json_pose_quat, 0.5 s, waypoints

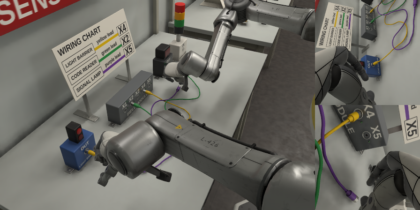R 642 -169 45, -7 -57 -82, 99 -13 0, 12, tips 16 30 122, 18 71 124, 7 47 80, -11 44 71. L 617 465 191, 45 21 -87, -42 91 0, 12, tips 16 -31 122, 18 -71 124, 7 -47 80, -11 -44 71. Camera 336 808 731, 30 -72 -62, -93 -38 0
{"right": {"position": [0.642, -0.169, 0.045], "rotation": [0.198, 0.717, 0.629, -0.225], "gripper": 0.012, "thumb": [0.016, 0.030, 0.122], "index": [0.018, 0.071, 0.124], "middle": [0.007, 0.047, 0.080], "ring": [-0.011, 0.044, 0.071]}, "left": {"position": [0.617, 0.465, 0.191], "rotation": [0.250, -0.207, 0.944, 0.056], "gripper": 0.012, "thumb": [0.016, -0.031, 0.122], "index": [0.018, -0.071, 0.124], "middle": [0.007, -0.047, 0.080], "ring": [-0.011, -0.044, 0.071]}}

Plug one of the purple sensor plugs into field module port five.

{"right": {"position": [0.634, -0.173, 0.017], "rotation": [0.217, 0.668, 0.682, -0.206], "gripper": 0.013, "index": [0.017, 0.072, 0.124]}, "left": {"position": [0.617, 0.465, 0.192], "rotation": [0.249, -0.207, 0.945, 0.055], "thumb": [0.017, -0.031, 0.122]}}
